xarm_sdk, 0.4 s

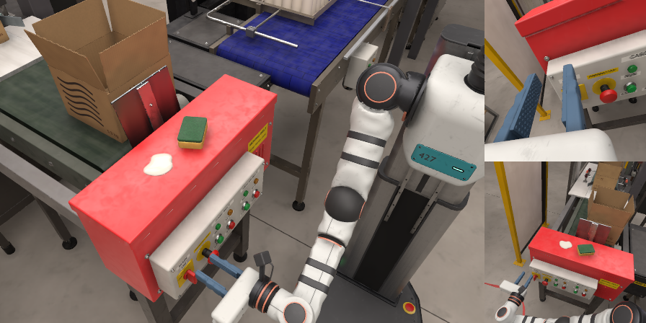R 485 -327 963, -4 -100 -5, -100 4 -2, 36. Camera 786 -61 1708, -58 -37 -73, -55 83 1
arm.set_servo_cartesian([484.8, -326.8, 962.6, -160.6, -86.7, -111.5])
arm.set_gripper_position(322)

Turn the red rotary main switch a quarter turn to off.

arm.set_servo_cartesian([479.1, -314.8, 934.6, -220.3, -89.6, -49.5])
